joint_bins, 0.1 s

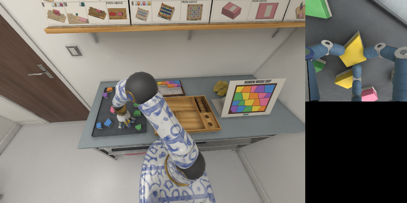R joints -43 39 3 108 -4 33 -41, 373 323 26, 0 0 -100, 0 100 0, 36, tips 0 -31 134, 19 11 132, -20 14 132. Torso joints 587. Base. Camera 14 146 744, 61 -4 -79, -6 -100 0

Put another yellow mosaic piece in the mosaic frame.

128 127 128 128 128 129 128 37 128 128 128 128 128 128 128 128 128 128 128 128 128
